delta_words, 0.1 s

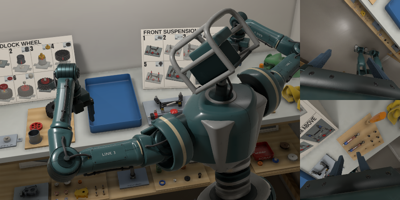R 354 1005 1696, 0 100 0, 94 0 -35, 40. L -283 905 1138, 0 100 0, 79 0 62, 110. Base. Camera 1213, -2 58 81, 100 3 0

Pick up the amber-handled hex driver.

R right 55 up 2 away 15 ccw 9 L right 0 tipaway 0 B500500500
